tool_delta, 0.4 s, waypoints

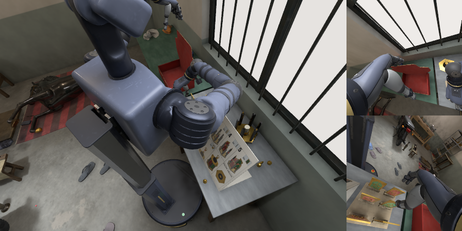R -58 761 723, -6 100 -1, -97 -7 -22, 60, tips 15 10 125, 24 84 125, 7 85 125, -10 40 65, -21 39 60. L -53 382 880, 0 100 0, -67 0 -74, 96, tips 15 12 123, 21 -106 124, 4 -106 125, -13 -107 122, -28 -104 102. Base. Camera 1733, -11 79 60, 99 14 0

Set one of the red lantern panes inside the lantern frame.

R494520513500500500501t500500500i500500500m500500500r500500499l501500500 L500500500 B500500500
